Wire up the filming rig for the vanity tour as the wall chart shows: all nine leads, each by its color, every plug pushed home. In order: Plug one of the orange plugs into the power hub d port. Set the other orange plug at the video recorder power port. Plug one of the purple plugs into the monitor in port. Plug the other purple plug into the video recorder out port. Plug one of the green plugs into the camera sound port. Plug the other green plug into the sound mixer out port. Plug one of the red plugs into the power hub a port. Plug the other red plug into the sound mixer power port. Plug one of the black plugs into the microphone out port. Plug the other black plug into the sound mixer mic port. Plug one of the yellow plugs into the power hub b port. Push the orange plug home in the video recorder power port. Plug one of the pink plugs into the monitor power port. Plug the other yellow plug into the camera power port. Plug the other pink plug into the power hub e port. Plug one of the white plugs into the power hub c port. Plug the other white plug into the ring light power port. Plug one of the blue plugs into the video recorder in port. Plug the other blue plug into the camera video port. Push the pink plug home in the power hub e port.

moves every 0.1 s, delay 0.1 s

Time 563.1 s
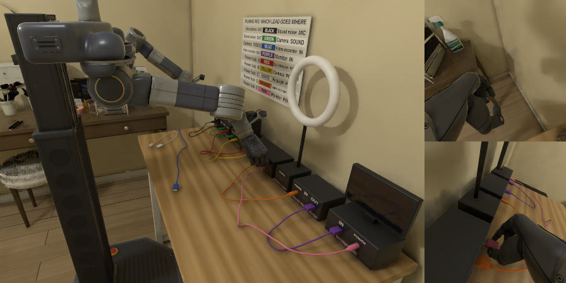C525 R549630475528596510536499407005t515533624i515561625m507545563r490543556l478542551e509552428 L473617624531595511538499407009t517470607i517435608m507457574r490460566l479461560e404523591

Rt505528489i505473488
Rt505529488i503469485
Ri498468483
Rt508524490i502472487
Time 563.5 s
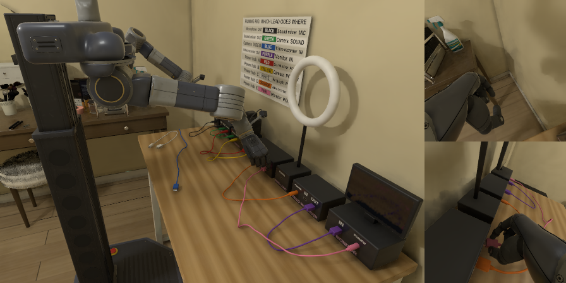C525 R550631475528595510535499407003t513535624i517562625m507545563r490543556l478542551e509552428 L473617624531595511538499407009t517470607i517435608m507457574r490460566l479461560e404523591

Rt508521492i503477491
Rt508525490i505474489
Rt507527489i505473488
Rt507530487i506470486
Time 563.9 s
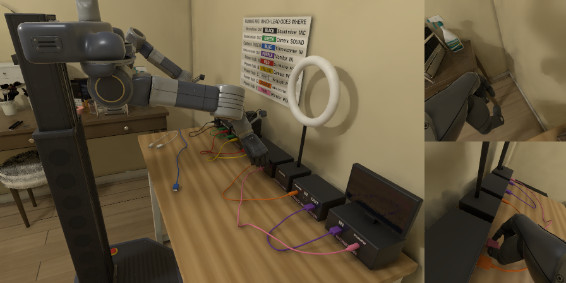C525 R549631476528595510536499407004t515534625i515561625m507545563r490543556l478542551e509552428 L473617625531595511538499407009t517470607i517435608m507457574r490460566l479461560e404523591

hold
R501499499500501500500
R502499500500502500500
R502499500500503500500
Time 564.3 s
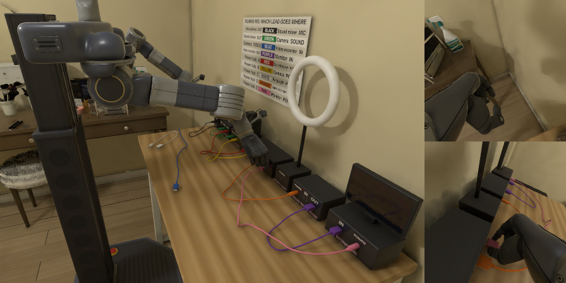C525 R549630476528596510535499406004t515534624i515561625m507545563r490543556l478542551e509552429 L473617624531595511538499407009t517470607i517435608m507457574r490460566l479461560e404523591

R504500501500504499500
R505500501500504499500
R506499501
R507499501501502499500
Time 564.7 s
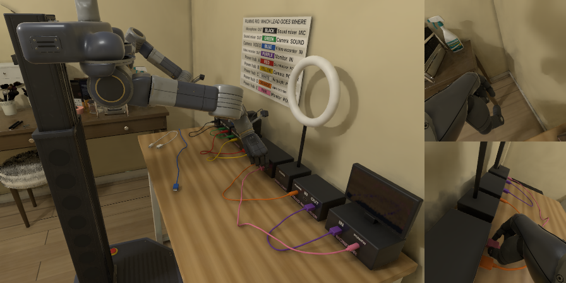C525 R550630476528596508530499405004t514534624i515561625m507545563r490543556l478542551e509553431 L473617624531595511538499407009t517470607i517435608m507457574r490460566l479461560e404523591

R507500501501502499500
R508500501
R507499501t510529487
hold
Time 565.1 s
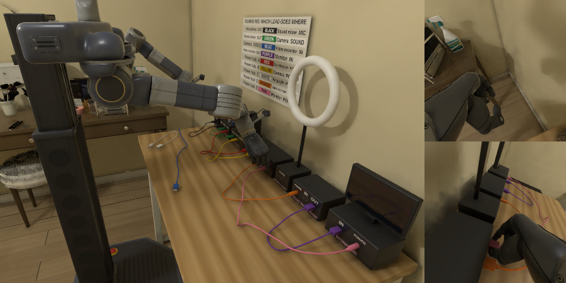C525 R551630477528596508528499404004t513534624i515561625m507545563r490543556l478542551e508553432 L473617624531595511538499407009t517470607i517435608m507457574r490460566l479461560e404523591

R506500500
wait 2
R503500499500499499500
R501501498500497499500t512529487i506471486
R499501497501496499500
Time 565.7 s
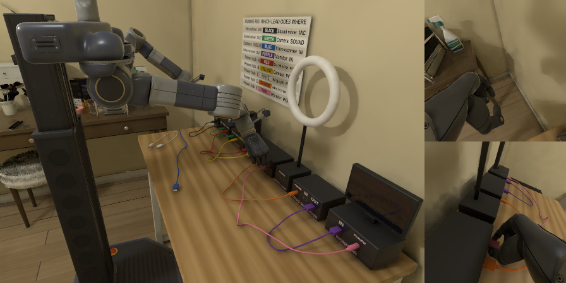C525 R551630477528596508530499405004t514534624i515561625m507545563r490543556l478542551e509553431 L473617624531595511538499407009t517470607i517435608m507457574r490460566l479461560e404523591

R498501496501496500500
R497501496500497500500
R496500497500498500500
R497500497500499500500
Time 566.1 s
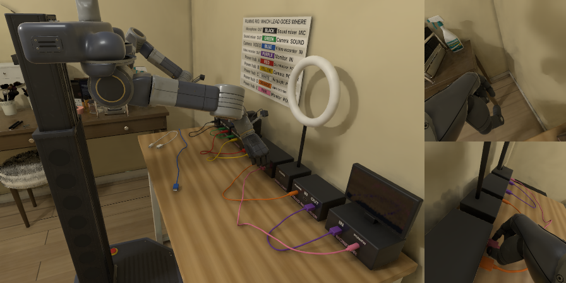C525 R550630476528595510535499406004t518533625i516560625m507545563r490543556l478542551e509552429 L473617625530595511538499407009t517470607i517435608m507457574r490460566l479461560e404523591

Rt505531486
hold
hold
R501500497
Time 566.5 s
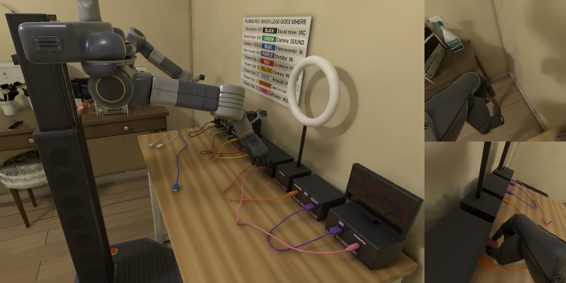C525 R550630476528595510536499407004t519533625i516560625m507545563r490543556l478542551e509552428 L473617625531595511538499407009t517470607i517435608m507457574r490460566l479461560e404523591

R502500497
R502500497
hold
hold
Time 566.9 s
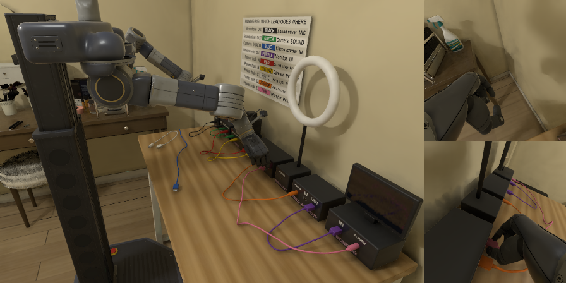C525 R550630476528595510536500407004t518533625i516560625m507545563r490543556l478542551e509552428 L473617625531595511538499407009t517470607i517435608m507457574r490460566l479461560e404523591

Rt502516495i502485495
Rt501500500i500499500
Rt500499500i500501500
Rt501498500i500503500
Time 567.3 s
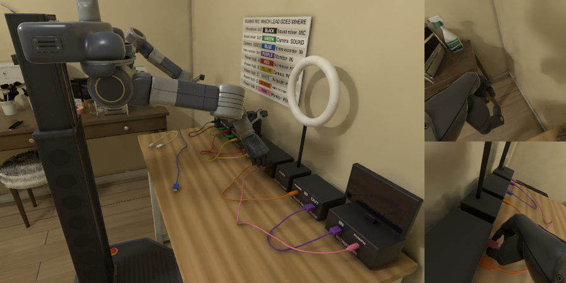C525 R550631476528595510536499407008t517530625i515561625m507545563r490543556l478542551e509552428 L473617624531595511538499407009t517470607i517435608m507457574r490460566l479461560e404523591

Rt501498500i500504500
Rt501495499i500505500m500500502r500499502l500499501
Rt499496499i499502500m500497504r501497503l500500503
Rt498498499i499501500m500499507r500499505l500499503
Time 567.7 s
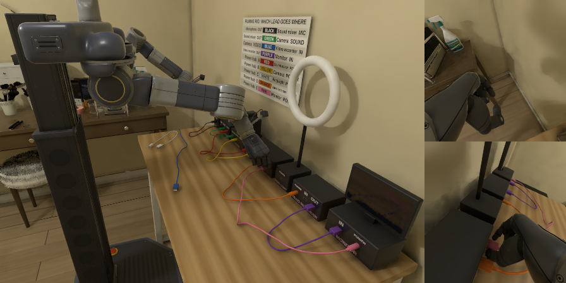C525 R551631475528595510536499407014t517526624i515566625m507544565r490542557l478541552e509552428 L473617624531595511538499407009t517470607i517435608m507457574r490460566l479461560e404523591

Rt498500500m500500504r500499503l501498506
Rt499501500m500502505r500501505
Rm499501504r500499505l500500503
Rr500499505l500500502
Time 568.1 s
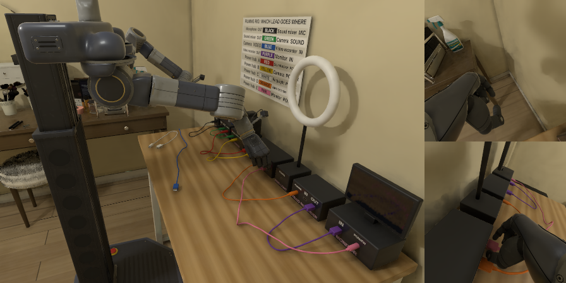C525 R551631476528595510536499407014t515526624i515566625m507544571r490541563l478539558e509552428 L473617624531595511538499407009t517470607i517435608m507457574r490460566l479461560e404523591

Rm500500502
Rm500500502
Rl501500501
R499498499
R499496499i500501500m500500501
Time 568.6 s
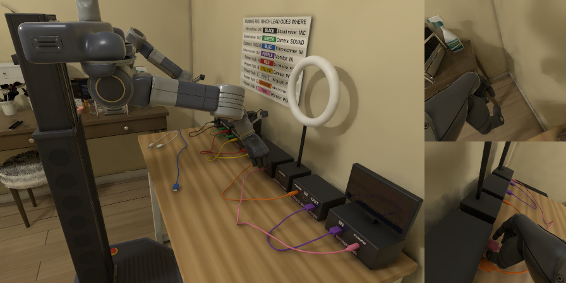C525 R551630476528595510536499407013t515527624i515566625m506544574r490540566l479539559e509552428 L473617624531595511538499407009t517470607i517435608m507457574r490460566l479461560e404523591

R498491499
R497487498
R494485497500501500500
R491485497500503499500i500499500
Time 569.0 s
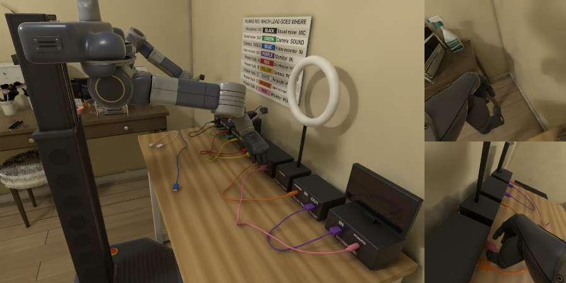C525 R549626475528595510535499406014t515527624i515567625m506544574r490540566l479539560e510549427 L473617625531595511538499407009t517470607i517435608m507457574r490460566l479461560e404523591

R486487497501504499500
R480490499501505499500
R477493500501505499500
R478496500501504499500
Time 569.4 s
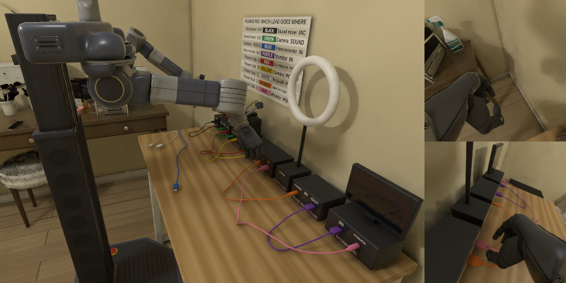C525 R542621475530595509529500404014t515527624i515567625m506544574r490540566l479539560e510547426 L473617624531595511538499407009t517470607i517435608m507457574r490460566l479461560e404523591

R482498499500503499500
R487499499500502500500
R493499500
hold
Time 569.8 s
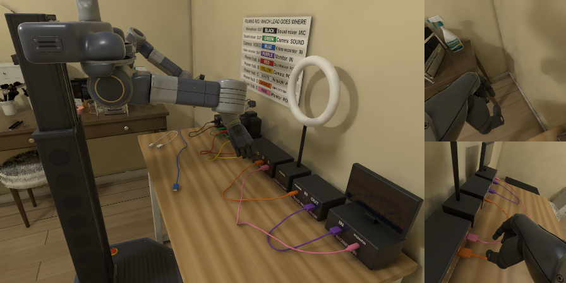C525 R536620476531595508526500403014t515527624i515567625m506544574r490540566l479539560e510548427 L473617624531595511538499407009t517470607i517435608m507457574r490460566l479461560e404523591

R499500499
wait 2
R497499499500503500500t500496500i500504500
R494499500500504500500
R493500501500504500500
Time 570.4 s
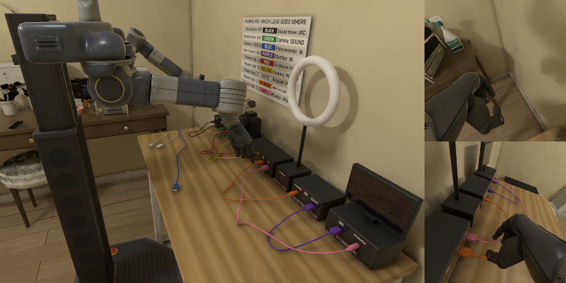C525 R535621476531595507523500403016t515525624i515568625m506544574r490540566l479539560e510548428 L473617624531595511538499407009t517470607i517435608m507457574r490460566l479461560e404523591

R494500501500505500500
R494499501500506500500e499497509
R492499502500506500500
R492499502500506500500e499495510
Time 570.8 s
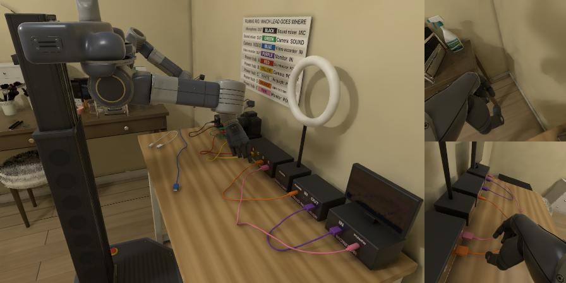C525 R533621477532595505515500401019t515523624i515571625m506544574r490540566l479539560e510548431 L473617624531595511538499407009t517470607i517435608m507457574r490460566l479461560e404523591

R491500502501506500500
R490500502500507500500e498497510
R489500501500508500500
R489500502500508500500e497497511
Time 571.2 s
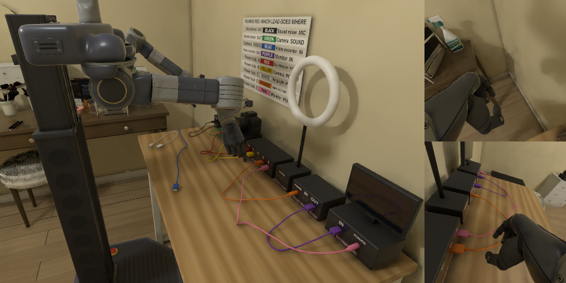C525 R529621478532595501505500400019t515523624i515571625m506544574r490540566l479539560e509547435 L473617625531595511538499407009t517470607i517435608m507457574r490460566l479461560e404523591

R488500502500509500500
R487499503500510500500e497495512
R485500504500511500500e496493515
R485499505500511500500e495492515
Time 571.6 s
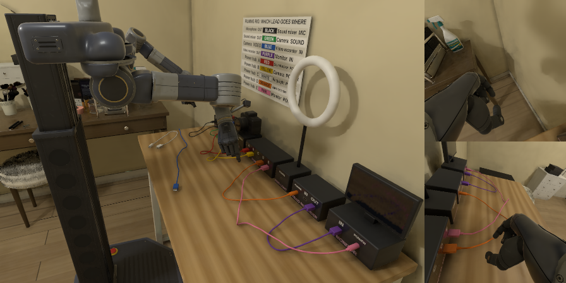C525 R523621480532595497490500400019t515523624i515571625m506544574r490540566l479539560e508545440 L473617624531595511538499407009t517470607i517435608m507457574r490460566l479461560e404523591

R484499504500512500500e495493514
R484499505500513500500e495494513
R483499506501513500500e495495515
R481499507500514500500e493496515
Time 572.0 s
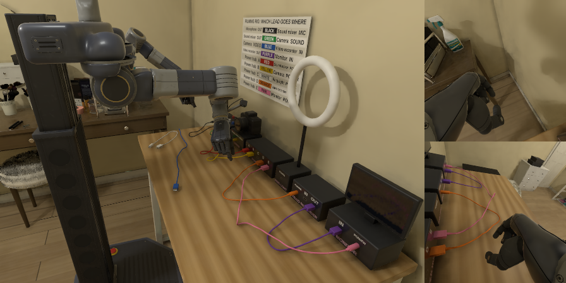C525 R516621482531594491472500404019t515523624i515571625m506544574r490540566l479539560e506542447 L473617624531595511538499407009t517470607i517435608m507457574r490460566l479461560e404523591

R480499508500515500500
R479500508500515500500
R479501508500516500500e494504511
R479499509501517500500e494499513
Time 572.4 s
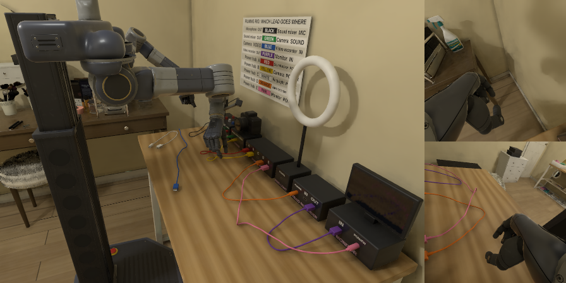C525 R508621486529594483450500413019t515523624i515571625m506544574r490540566l479539560e503543452 L473617624531595511538499407009t517470607i517435608m507457574r490460566l479461560e404523591

R478499510501517500500
R477500509500517500500
R477500509500518500500
R477500511500518500500
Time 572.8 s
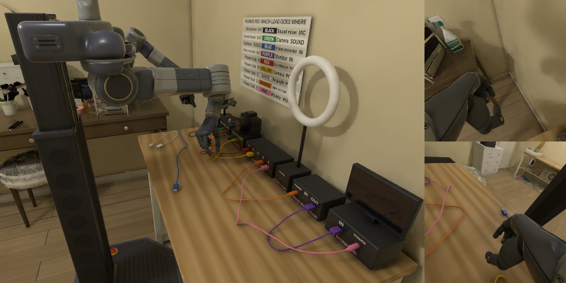C525 R498621491524594476429500429019t515523624i515571625m506544574r490540566l479539560e501544455 L473617624531595511538499407009t517470607i517435608m507457574r490460566l479461560e404523591

R476501512500518500500
R475502512500518500500
R476502513500518500500
R475503513500518500500
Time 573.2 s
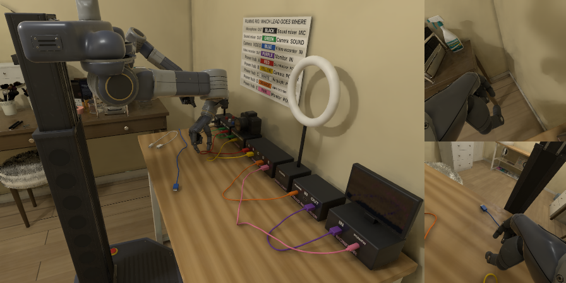C525 R487621497516594470412500452019t515523624i515571625m506544574r490540566l479539560e499548457 L473617624531595511538499407009t517470607i517435608m507457574r490460566l479461560e404523591

R475503513501518500500
R476502513501518500500
R476502514500518500500
R476503514500517500500
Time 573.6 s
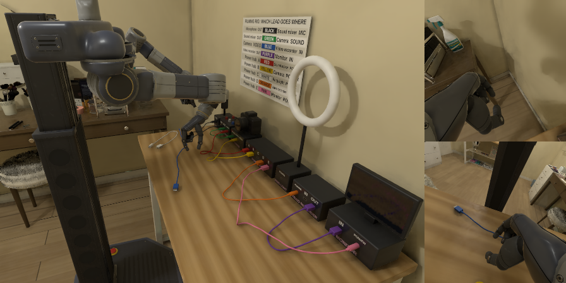C525 R477623503508594467402500478019t515523624i515571625m506544574r490540566l479539560e498551458 L473617624531595511538499407009t517470607i517435608m507457574r490460566l479461560e404523591

R477503514500516500500
R478503514500515500500
R478503514501515500500
R478503515501515500500
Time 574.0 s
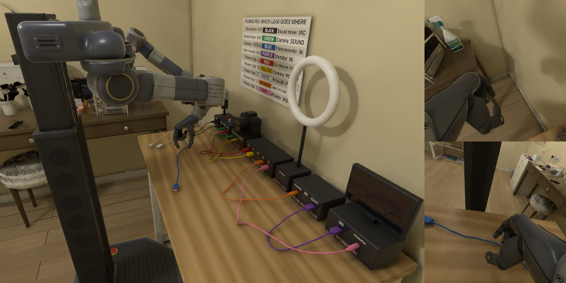C525 R467624510500594465400501503019t515523624i515571625m506544574r490540566l479539560e497553458 L473617625531595511538499407009t517470607i517435608m507457574r490460566l479461560e404523591

R479503516500514500500
R479502515500512500500
R480503515501510500500
R481504516501508500500
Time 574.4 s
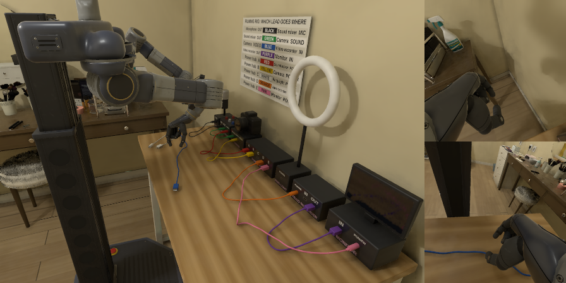C525 R457626518493594466403501523019t515523624i515571625m506544574r490540566l479539560e495555460 L473617625531595511538499407009t517470607i517435608m507457574r490460566l479461560e404523591

R482504517500507500500
R483504517500507500500
R484504516500507500500
R484504514500506500500
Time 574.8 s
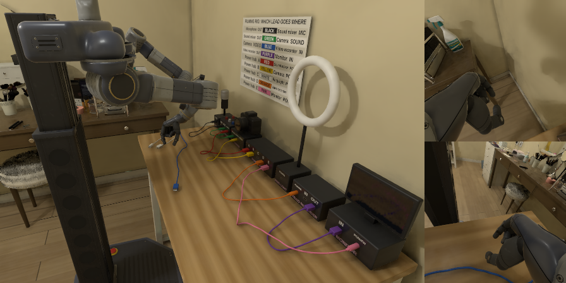C525 R450628526489594466406501534019t515523624i515571625m506544574r490540566l479539560e491557465 L473617625531595511538499407009t517470607i517435608m507457574r490460566l479461560e404523591

R485503513500505500500
R487503513501505500500
R487504512501504500500
R488503511500504500500
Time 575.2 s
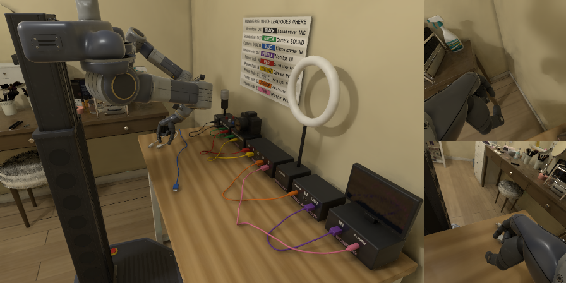C525 R444630532486593467409501541019t515523624i515571625m506544574r490540566l479539560e486558469 L473617624531595511538499407009t517470607i517435608m507457574r490460566l479461560e404523591

R489502510500504500500
R490502510500504500500
R490503510500503500500
R491503509501503500500
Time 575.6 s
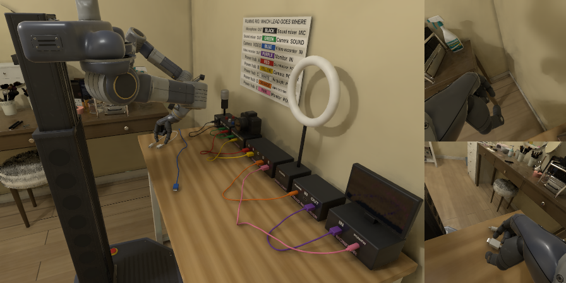C525 R439631538484593467411501546019t515523624i515571625m506544574r490540566l479539560e482559473 L473617624531595511538499407009t517470607i517435608m507457574r490460566l479461560e404523591

R492502507501503500500
R495501503
hold
R500499499500500500500
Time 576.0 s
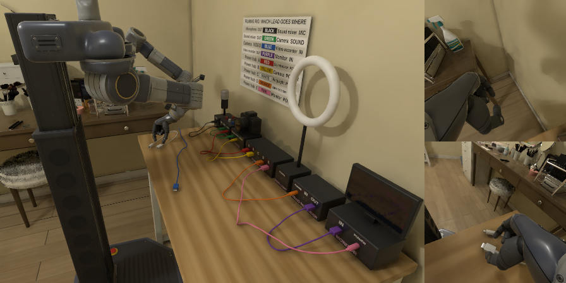C525 R436632541483593468413501549019t515523624i515571625m506544574r490540566l479539560e480560474 L473617625531595511538499407009t517470607i517435608m507457574r490460566l479461560e404523591

R500499499
hold
hold
R500502499
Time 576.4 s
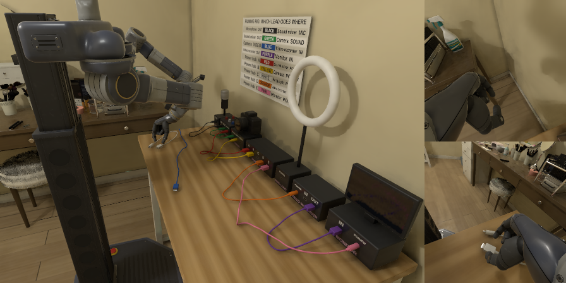C525 R436632541483593468413501549019t515523624i515571625m506544574r490540566l479539560e479560474 L473617625531595511538499407009t517470607i517435608m507457574r490460566l479461560e404523591

R500506499500501500500
R499510499500502500500
R499513498500503500500
R500512498
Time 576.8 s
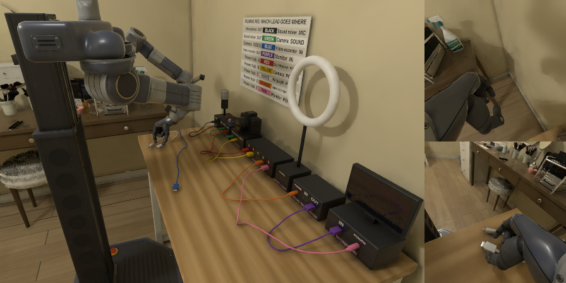C525 R436636541482593468414501551019t515523624i515571625m506544574r490540566l479539560e478562474 L473617625531595511538499407009t517470607i517435608m507457574r490460566l479461560e404523591

R500508499501501500500
R499503499
hold
Rt499500500
hold
Rt499503500i500497500
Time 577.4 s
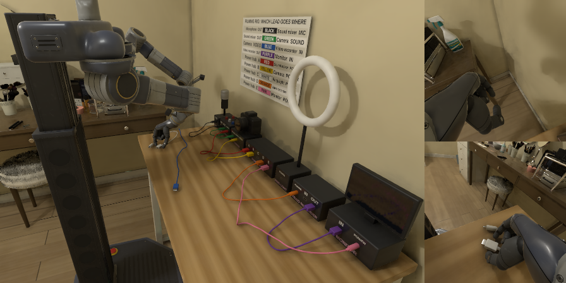C525 R437639541481593469415500552019t516523624i515571625m506544574r490540566l479539560e478564474 L473617624531595511538499407009t517470607i517435608m507457574r490460566l479461560e404523591

Rt500504500i500496500
Ri500496500
Rt500504500i500496500
Rt499504500i500496500
Ri500496500
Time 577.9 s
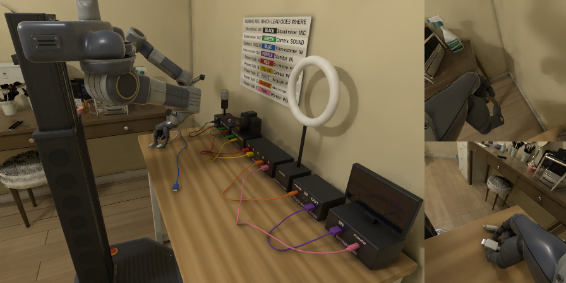C525 R437639541482593469415500552013t516527624i515566625m506544574r490540566l479539560e478564474 L473617624531595511538499407009t517470607i517435608m507457574r490460566l479461560e404523591

Rt499504500i500496500
Rt499504500i500495500
Rt499505500i500495500
Rt499505500i500499500
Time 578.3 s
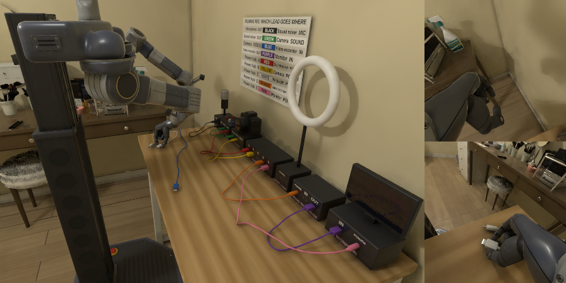C525 R437639541482593469415500552008t516529625i515561626m506544574r490540566l479539560e478564474 L473617624531595511538499407009t517470607i517435608m507457574r490460566l479461560e404523591

Rt500511497i502490497m500500499r500500499l500500499
Rt501522492i504479491m500500497r500500497l500500497
Rt503531486i506470485
Rt502527489i504474488m500500497r500500497
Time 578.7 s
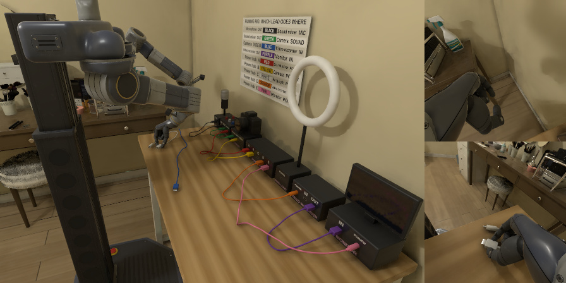C525 R437639541482593469415500552005t516532624i516560625m506544572r490540564l479540557e478564474 L473617624531595511538499407009t517470607i517435608m507457574r490460566l479461560e404523591

Rt501519493i503481492m500500497r500500497l501500498
Rt501512496i502487495m500500497l501501498
Rm500500497r500500497l501501498
Rm500500497r500500497l500500498
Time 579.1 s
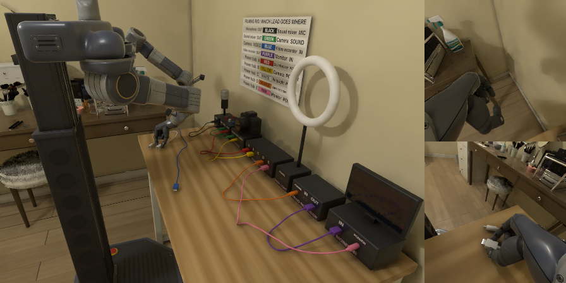C525 R437639541481593469415500552005t516531624i516560625m506544569r490540561l479540555e478564474 L473617624531595511538499407009t517470607i517435608m507457574r490460566l479461560e404523591

Rm500500497l500500498
R500499498m500500497r500501497l500500498
R500493498500498500500
R500487498500496500500m500500497l500501498
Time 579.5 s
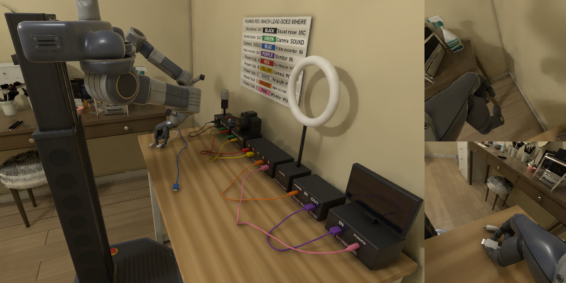C525 R437638541482593469414500551006t516531624i516560625m507544565r490541558l479540552e478563474 L473617624531595511538499407009t517470607i517435608m507457574r490460566l479461560e404523591

R500486497500496500500
R501488496500495500500m500501498r500501499
R502491495500495500500
R501494495500495500500
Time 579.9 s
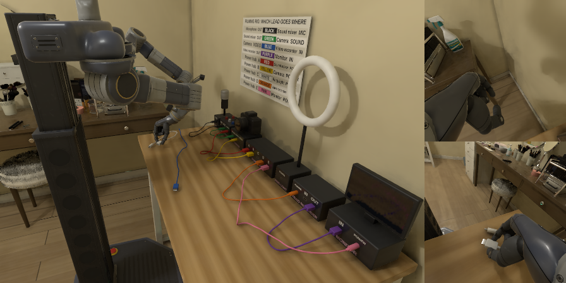C525 R437633540484593468410500545006t516531624i516560625m507545563r490541557l478541551e479561475 L473617624531595511538499407009t517470607i517435608m507457574r490460566l479461560e404523591

R502495493500494500500r499502499l500501500
R503494491500493500500
R504494489500493500500
R505495487500492500500
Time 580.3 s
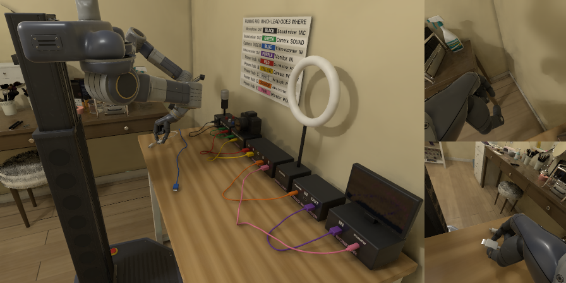C525 R439631536487593466407500535006t516531624i516560625m507545562r490543556l478542551e480559474 L473617625531595511538499407009t517470607i517435608m507457574r490460566l479461560e404523591

R506496483500491500500
R507495480500491500500
R509495478500491500500
R510496476500490500500
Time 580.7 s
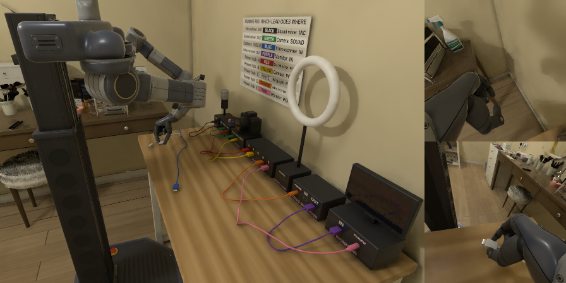C525 R443629528492593465402500522006t516531624i516560625m507545562r490543556l478542551e484558471 L473617624531595511538499407009t517470607i517435608m507457574r490460566l479461560e404523591

R512497473499488500500
R514497471499487500500
R514497470500487500500
R513497470500487500500
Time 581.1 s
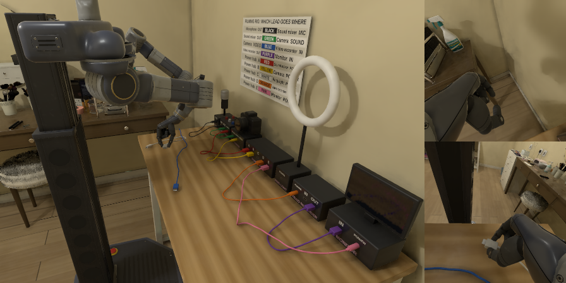C525 R449628516499593464400500503006t516531624i516560625m507545562r490543556l478542551e490556466 L473617625531595511538499407009t517470607i517435608m507457574r490460566l479461560e404523591

R513497472500486500500
R514497474500485500500t502515496i502486495
R514497476500484500500t502513496i501487495
R515498477500484500500i501487496
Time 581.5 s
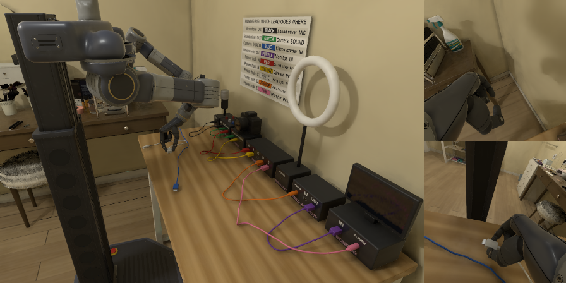C525 R455627505507594465402500480006t516531624i516560625m507545562r490543556l478542551e495554461 L473617624531595511538499407009t517470607i517435608m507457574r490460566l479461560e404523591

R518499476499483500500
R520499474499482499500
R521498474500482499500t501514496i502485495
R522497475500482500500t501513496i502487495
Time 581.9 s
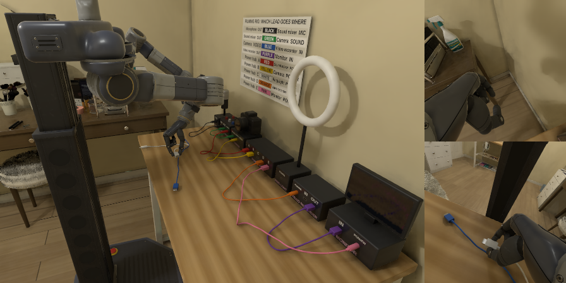C525 R464626494517593468411501455006t517531624i515560625m507545562r490543556l478542551e498552458 L473617625531595511538499407009t517470607i517435608m507457574r490460566l479461560e404523591

R522497476500482500500
R522498478500481500500t501514496i503485495
R523498480499481500500t501513496i502487495
R522499482499482500500t501514496i503485495
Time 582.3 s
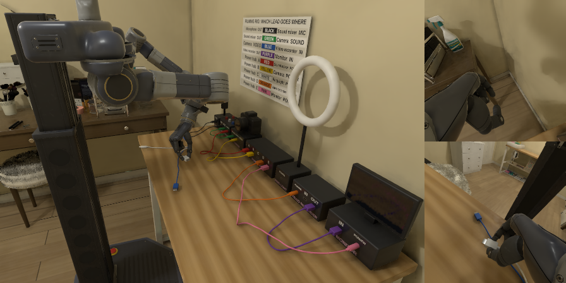C525 R475626485524593474427500431006t517531624i516560625m507545562r490543556l478542551e501548454 L473617624531595511538499407009t517470607i517435608m507457574r490460566l479461560e404523591

R523499485500481500500t501513496i502487495
R523499488500481500500
R522500491500482499500
R521500494500482499500
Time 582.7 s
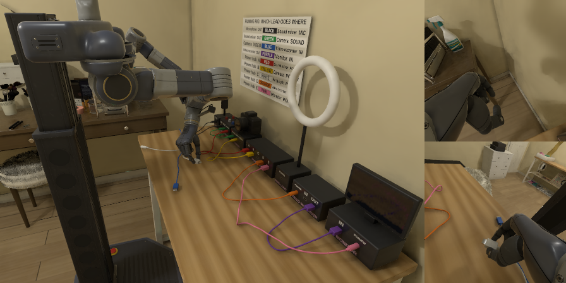C525 R485626480531593482450500414006t517531624i516560625m507545562r490543556l478542551e503544451 L473617624531595511538499407009t517470607i517435608m507457574r490460566l479461560e404523591

R520500497500482500500
R519500499500482500500
R518500500500483500500
R518501501500484500500
